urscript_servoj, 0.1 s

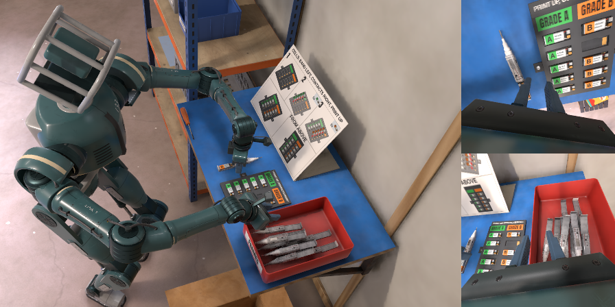R joints 95 21 -105 72 -83 30 1, 654 11 121, 49 57 -66, 76 -65 0, 34. L joints 68 38 -64 94 73 -103 61, 491 190 60, 0 0 -100, 18 -98 0, 28. Torso joints 370. Base. Camera 705 -771 1378, -16 60 -79, 94 32 6
servoj([1.6518, 0.3604, -1.8356, 1.2574, -1.4449, 0.5154, 0.0227]) # right
rq_move(177) # right
servoj([1.1896, 0.6616, -1.1234, 1.6488, 1.2824, -1.7927, 1.0720]) # left
rq_move(189) # left
set_torso([0.370])
set_base([0.000, 0.000, 0.0000])

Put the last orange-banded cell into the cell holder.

servoj([1.6220, 0.4187, -1.7664, 1.3529, -1.3553, 0.5610, -0.1769]) # right
servoj([1.1734, 0.6951, -1.1181, 1.7141, 1.2924, -1.7961, 1.2336]) # left
set_torso([0.372])
set_base([0.000, 0.000, 0.0001])
